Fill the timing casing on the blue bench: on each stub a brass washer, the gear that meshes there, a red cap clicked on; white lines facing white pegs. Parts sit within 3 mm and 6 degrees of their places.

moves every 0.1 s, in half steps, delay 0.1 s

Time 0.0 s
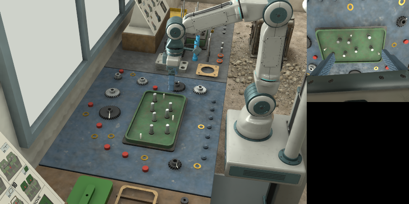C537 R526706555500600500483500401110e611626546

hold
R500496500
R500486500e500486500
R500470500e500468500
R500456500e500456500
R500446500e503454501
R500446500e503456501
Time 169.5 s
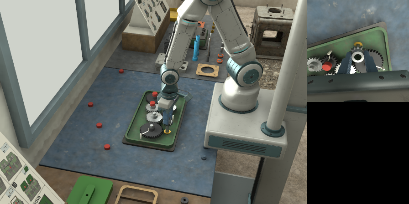C537 R521747541500600500458500409028e551605543

R500512500
R500512500
R500512500
R500510500
R500510500
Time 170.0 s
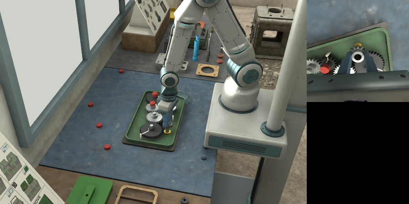C537 R521750541500600500458500409028e547608542

R500510500
R500512500
R500512500
R500512500
R500510500
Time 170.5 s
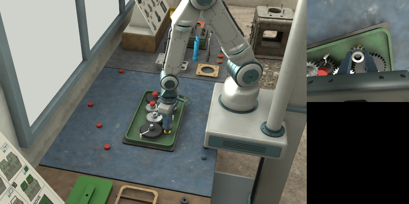C537 R521753541500600500458500409028e544610542

R500510500
R500510500
R500512500
R500512500
R500512500
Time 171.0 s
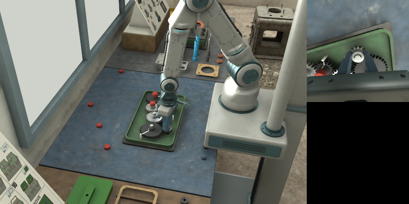C537 R521756541500600500458500409028e540612542

hold
R500498500
hold
hold
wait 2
R500500500500500500514
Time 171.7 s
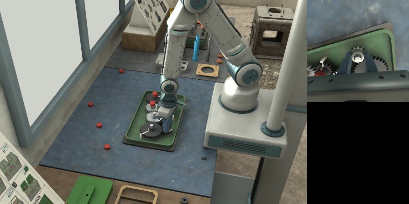C537 R521757541500600500458500409028e540612542

R500500500500500500513
hold
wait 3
R500482500
R497460499
R485438495
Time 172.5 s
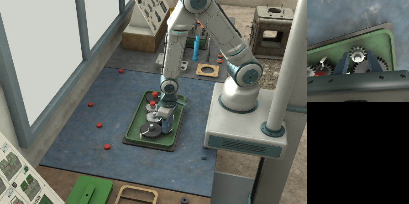C537 R520755541499600500458500409041e544610542

R468428489
R438438480
R414460471
R396484465
R392498463
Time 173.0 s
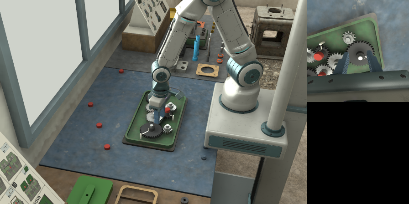C537 R507741537500600500458500409041e549607539

R392510463
R394520465
R395528464
R398532464
R401540465
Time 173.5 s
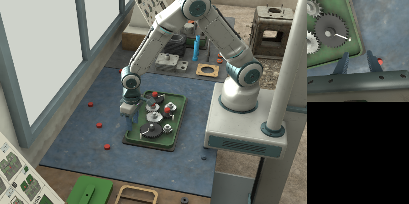C537 R480745528500600500458500409041e533619533

R406548469
R420554474
R439554481
R464546487
R482534494
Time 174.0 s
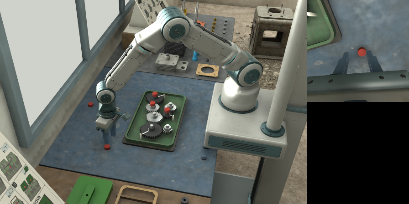C537 R460758522500600500458500409041e519636529

R493518497
hold
R500500500
hold
hold
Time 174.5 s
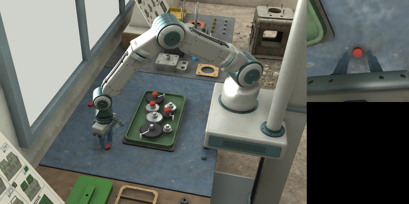C537 R458761521500600500458500409041e518638529

R500502500
R500506500
R500510500
R500512500
R500512500
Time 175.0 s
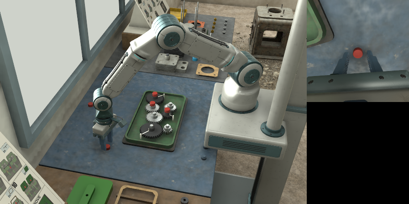C537 R458763521500600500458500409041e518639529

R501512502
R501512502
R501510502
R500504500
hold
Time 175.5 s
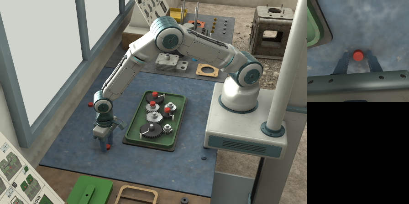C537 R458766521500600500458500409041e517641529

hold
hold
R500500500500500500460
hold
hold
hold
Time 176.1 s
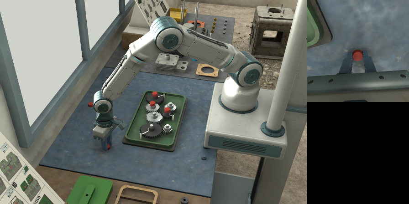C537 R458765521500600500458500409024e517641529

R500496500
R503480501
R510462505
R530448514
R554446526
R575450534
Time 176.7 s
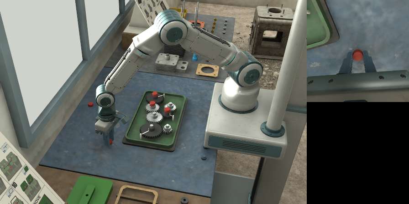C537 R464756524499600500458500409024e523631531

R588458540
R595466543
R598472545
R598480545
R597486543
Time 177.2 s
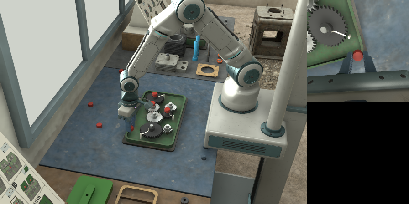C537 R487748534499600500458499409024e537615537

R585494539
R571500531
R549508522
R530514514
hold
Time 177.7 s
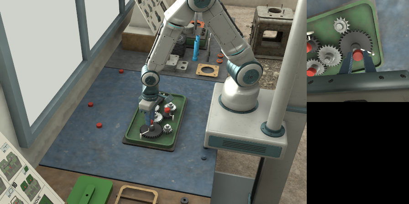C537 R503748541499600500458500409024e543610542

R504504502
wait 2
R500500500
R500504500
R500506500
R500510500
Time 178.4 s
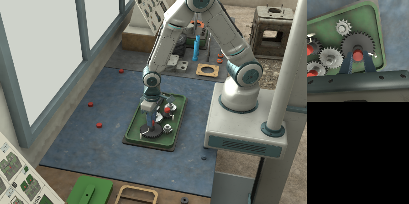C537 R504750541500600500458500409024e542611542

R500510500
R500512500
R500512500
R500512500
R500512500
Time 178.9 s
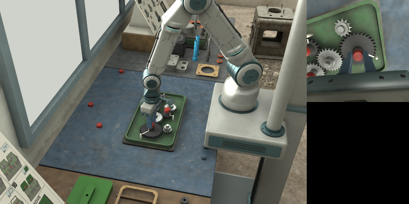C537 R504753541500600500458500409024e539613542

R500512500
R500516500
hold
R500500500
hold
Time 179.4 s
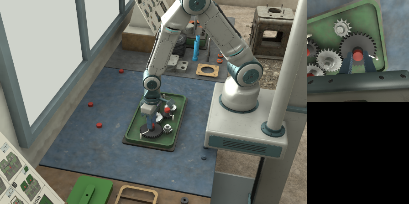C537 R504753541500600500458500409024e539613541

hold
hold
hold
hold
R500500500500500500517
hold
